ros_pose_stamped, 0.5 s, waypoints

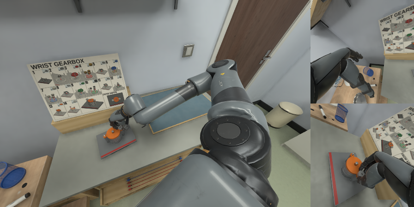R 483 -102 99, 1 0 -100, 82 57 1, 18, tips 18 31 123, 25 66 125, 6 66 124, -14 43 56. L 480 218 432, 0 0 -100, -92 -40 0, 96, tips 17 13 122, 29 -106 123, 6 -107 125, -18 -107 121. Base. Head -38 45. Camera 114 -51 603, 55 -44 -71, -62 -78 0
right_pose: {position: {x: 0.4833, y: -0.1024, z: 0.0990}, orientation: {x: 0.462, y: 0.887, z: 0.002, w: 0.004}}
right_gripper: {position: 0.0182}
right_thumb: {thumb_x: 0.0177, thumb_y: 0.0314, thumb_z: 0.1229}
right_index: {index_x: 0.0253, index_y: 0.0663, index_z: 0.1246}
right_middle: {middle_x: 0.0056, middle_y: 0.0659, middle_z: 0.1243}
right_ring: {ring_x: -0.0135, ring_y: 0.0425, ring_z: 0.0563}
left_pose: {position: {x: 0.4797, y: 0.2177, z: 0.4321}, orientation: {x: 0.835, y: -0.550, z: -0.001, w: 0.001}}
left_gripper: {position: 0.0960}
left_thumb: {thumb_x: 0.0169, thumb_y: 0.0126, thumb_z: 0.1220}
left_index: {index_x: 0.0291, index_y: -0.1060, index_z: 0.1235}
left_middle: {middle_x: 0.0056, middle_y: -0.1069, middle_z: 0.1246}
left_ring: {ring_x: -0.0180, ring_y: -0.1070, ring_z: 0.1210}
base: {forward: 0.0000, left: 0.0000, turn_left: 0.000}
head: {pan: -0.671, tilt: 0.786}

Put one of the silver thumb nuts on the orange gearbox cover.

right_pose: {position: {x: 0.4834, y: -0.1023, z: 0.0989}, orientation: {x: 0.462, y: 0.887, z: 0.001, w: 0.004}}
right_gripper: {position: 0.0332}
right_thumb: {thumb_x: 0.0176, thumb_y: 0.0202, thumb_z: 0.1230}
right_index: {index_x: 0.0265, index_y: 0.0753, index_z: 0.1249}
right_middle: {middle_x: 0.0056, middle_y: 0.0760, middle_z: 0.1245}
right_ring: {ring_x: -0.0135, ring_y: 0.0415, ring_z: 0.0593}
left_pose: {position: {x: 0.4798, y: 0.2179, z: 0.4319}, orientation: {x: 0.835, y: -0.551, z: -0.001, w: 0.001}}
